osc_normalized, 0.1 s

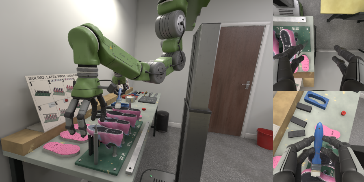R 409 5 1032, 11 -48 -87, -93 -35 8, 17, tips 19 -16 146, 18 17 146, -18 12 146, -18 -18 146. L 298 540 1035, 0 0 -100, 0 100 0, 84, tips 18 50 146, 18 -50 146, -18 -51 146, -18 50 146. Base. Camera 64 866 1219, 24 -95 -18, -97 -25 5

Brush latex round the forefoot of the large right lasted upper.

[-0.029, 0.087, -0.039, 0.009, 0.008, 0.031, 0.97, 0.000, 0.000, 0.000, 0.000, 0.000, 0.000, 0.000, 0.000, 0.000, 0.000, 0.000, 0.000, 0.000, 0.000, 0.000, 0.000, 0.000, 0.000, -0.33, 0.000, 0.000, 0.000, 0.000, 0.000, 0.000, 0.000, 0.000, 0.000, 0.000, 0.000, 0.000, 0.000, 0.000, 0.000]
